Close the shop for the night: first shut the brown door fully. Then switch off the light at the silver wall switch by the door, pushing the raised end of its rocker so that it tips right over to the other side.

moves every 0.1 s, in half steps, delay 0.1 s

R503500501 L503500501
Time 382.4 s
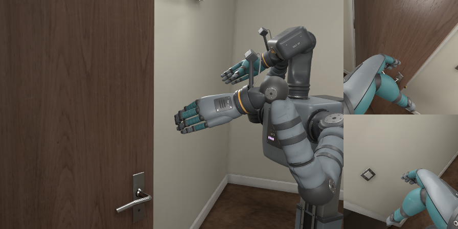C511 R553530607418553478480509598096t515488623i521606624m504606625r487607622l472604602e610534649 L517545487473553581595500531096t515512623i521394624m504394625r487393622l472396602e585580454

R503504501 L503504501
R503514501e500514500 L503514501e500514500
R503530501e500530500 L503528501e498530501
R501542502e500540500 L501540502e500540500
R501550502e499546503 L501550502e503548501
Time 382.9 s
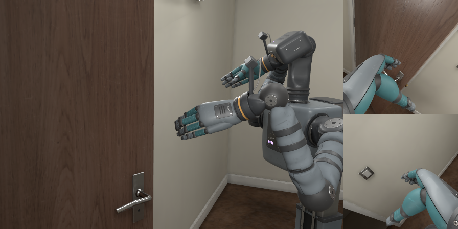C511 R553536607418553479480509598096t515488623i521606624m504606625r487607622l472604602e610540649 L517551487473553581595500531096t515512623i521394624m504394625r487393622l472396602e585586454

R503548501e499546503 L503548501e503548501
R503542501e500542500 L503540501e500542500
R504540502e500540500 L503540501e500540500
R503538501e500538500 L503540501e500540500
R503540501e500538500 L503538501e500540500
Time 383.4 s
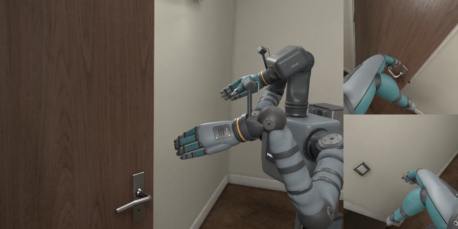C511 R553549607418553478480509598096t515488623i521606624m504606625r487607622l472604602e610552649 L517564487473553581595500531096t515512623i521394624m504394625r487393622l472396602e585598454

R503538501e500538500 L501536502e498536501
R503536501e500538500 L501536502e498538501
R501538502e499538498 L503536501e498538501
R501532502e499536498 L503532501e497534499
R503520501e499524498 L503520501e495522499
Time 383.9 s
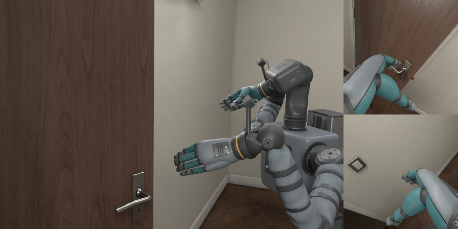C511 R553559607418553478480509598096t515488623i521606624m504606625r487607622l472604602e610563649 L517574487473553581595500531096t515512623i521394624m504394625r487393622l472396602e585609454

L503506501
hold
hold
hold
R482500506497502499500t500501501i500499501m500498500r500498500l500499501 L490492511499498503500
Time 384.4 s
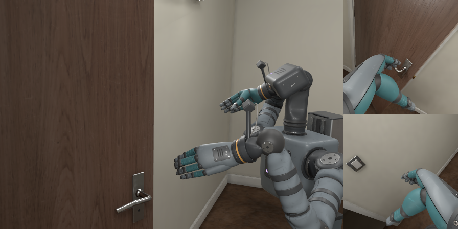C511 R553560607418553479480509598096t515488623i521606624m504606625r487607622l472604602e610564649 L517575487473553581595500531096t515512623i521394624m504394625r487393622l472396602e585610454

R462500514495502499500t500507501i500493501m500493500r500493500l500495503 L477484521497496507500
R450502518493502497500t500511501i500488501m500488500r500488500l500492504 L463474531496494509500
R447504520493504497500t500515501i500486501m500488500r500488500l500492504 L455468541497492514500
R447506520493504497500t500513500i500488500m500488500r500488500l501492504 L445462549496488516500
R448508522495502499500t500512500i500489500m500488500r500488500l501493503e474506511 L437458554495486519500
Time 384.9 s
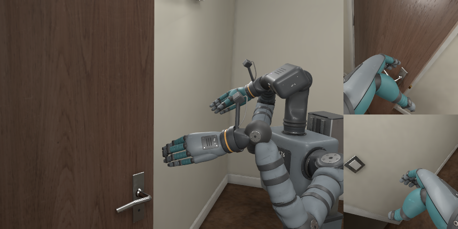C511 R540561612419555477483515597072t515503624i521590626m504592625r488592622l472595607e600562652 L505568496463552577592511538096t515512623i521394624m504394625r487393622l472396602e576605459

R448508526495500499500t500513500i500489500m500488500r500488500l501490502e486514511 L438462556494488522500
R450510530496498500500t500514500i500489500m500488500r500488500l500488501e489522513 L445472552495488519500
R453508535497492502500t500512500i500488500m500488500r500488500l500489500e495536515 L458486539496488516500
R455506538498486504500t500509500i500488500m500488500r500488500l499489500e501546513 L472496524495490515500
R462502534500482504500t500509500i500487500m500488500r500488500l500489500e493550516 L481502516496490512500
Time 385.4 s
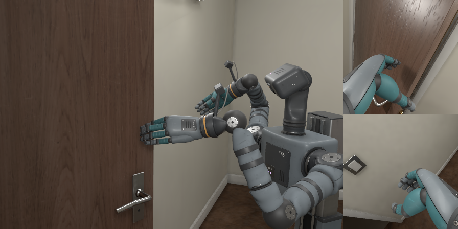C511 R525563620421554470477519595037t515521624i521572626m504573625r488573622l473578609e597570656 L490561508447549569585528546096t515512623i521394624m504394625r487393622l472396602e568603467

R473500528503480505500t500509500i500487500m500488500r500488500l500488500 L488502512496492509500
R480500521505480504500t500510500i500493500m500488500r500489500l500488500 L493502511496492509500
R485502518506478506500t500510500i500493500m500494500r500494500l500490500 L493502511494494510500
R488510514505478509500t500503500m500495500r500496500l500495500 L489502516495496508500
R486518511506480510500t500504500l500497500 L481502523495500508500
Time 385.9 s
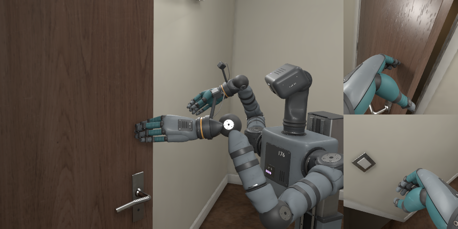C511 R518564626426551456457514589010t515534625i521559626m504559626r488560622l472561609e594585660 L486562511438547563578537550096t515512623i520395624m504394625r487393622l472396602e566605470

R482526506505480513500t500504499i500496499m500497500 L468504533495502508500e490490511
R479530501504478514500t500502500i500500499m500499500e502566496 L457506542493504509500i502500500e491476505
R472534496503478512500t500501500e500564493 L451506546492506510500i502500500e488466503
R464538494501480513500 L447506548492506510500e485470514
R458542488503480517500 L448506545492504510500e478480529
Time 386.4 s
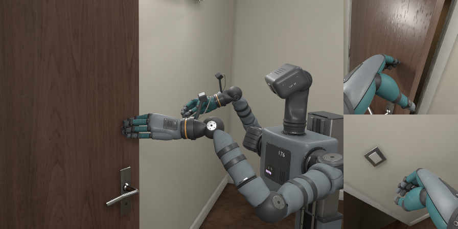C511 R510573625431544443438505578006t515536624i521557625m504557626r488558622l472560609e595602658 L473564522437546562577546544096t515512623i521394624m504394625r487393622l472396602e563599473

R453546484504482519500 L446504542492504510500i501501500e474484541
R446546476504484519500 L444504538494504510500e474486546
R439544469504486519500 L444504538494504510500i499500500
R439540460503490517500 L443506537494504510500i499501501
R441538452504490514500 L443506537494504510500i499500500e479462547
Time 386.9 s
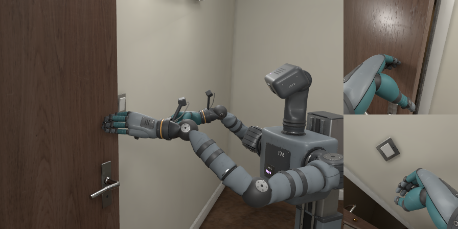C511 R494585617434535433427490568006t515536624i521558625m504557626r488558622l472560609e594610656 L457565534435544562574556537096t515512623i521394624m504394625r487393622l472396602e556594485

R440532443506490510500 L443506534493504509500e484444547
R440528438508492505500 L447502529495504508500i500499500e487440557
R438520432508494502500 L460500519497502507500e492450556
R439512425508496502500 L477498509497500507500e495462543
R440506419511498498500 L501494490e502484503
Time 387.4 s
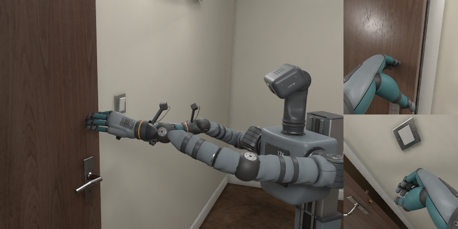C511 R476592599438536430422481560006t515536624i521558625m504557626r488558622l472560609e573605658 L443567542435543562571562532096t515512623i521394624m504394625r487393622l472396602e553580498

R442504414514498496500 L525492471501502502500
R443502408517500497500 L542490454501504502500
R445500407519502496500 L552488443501506502500
R446498406521504497500 L562486435501508502500
R448498405522506498500 L568484431501508502500
